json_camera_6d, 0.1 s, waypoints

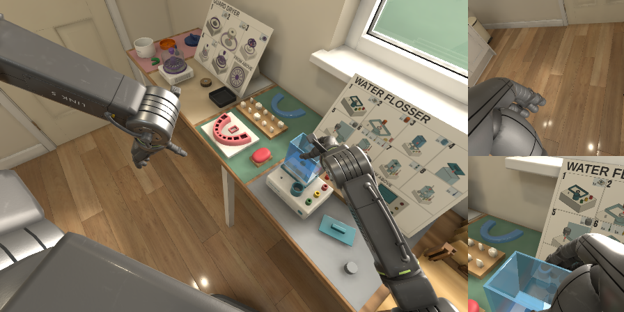R 211 -16 648, -41 15 90, 72 -55 41, 50, tips 12 11 105, 18 75 107, 3 73 105, -10 73 102, -23 79 90. L -166 -4 548, 28 38 88, 96 -3 -29, 81, tips 13 10 103, 18 -89 104, 3 -89 105, -11 -90 102, -24 -88 86. Base. Camera 684, 0 -60 -80
{"right": {"position": [0.211, -0.016, 0.648], "rotation": [-0.561, -0.819, -0.121, 0.722, -0.555, 0.414], "gripper": 0.050, "thumb": [0.012, 0.011, 0.105], "index": [0.018, 0.075, 0.107], "middle": [0.003, 0.073, 0.105], "ring": [-0.010, 0.073, 0.102], "little": [-0.023, 0.079, 0.090]}, "left": {"position": [-0.166, -0.004, 0.548], "rotation": [0.085, -0.923, 0.375, 0.956, -0.031, -0.293], "gripper": 0.081, "thumb": [0.013, 0.010, 0.103], "index": [0.018, -0.089, 0.104], "middle": [0.003, -0.089, 0.105], "ring": [-0.011, -0.090, 0.102], "little": [-0.024, -0.088, 0.086]}, "base": [0.000, 0.000, 0.000]}

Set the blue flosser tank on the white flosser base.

{"right": {"position": [0.211, -0.011, 0.656], "rotation": [-0.560, -0.819, -0.121, 0.722, -0.555, 0.413], "gripper": 0.035, "thumb": [0.009, 0.046, 0.094], "index": [0.017, 0.065, 0.108], "middle": [0.004, 0.057, 0.102], "ring": [-0.010, 0.069, 0.102], "little": [-0.022, 0.076, 0.092]}, "left": {"position": [-0.166, -0.004, 0.548], "rotation": [0.085, -0.924, 0.374, 0.956, -0.030, -0.292], "gripper": 0.081, "thumb": [0.013, 0.010, 0.103], "index": [0.018, -0.089, 0.104], "middle": [0.003, -0.089, 0.105], "ring": [-0.011, -0.090, 0.102], "little": [-0.024, -0.088, 0.086]}, "base": [0.000, 0.000, 0.000]}
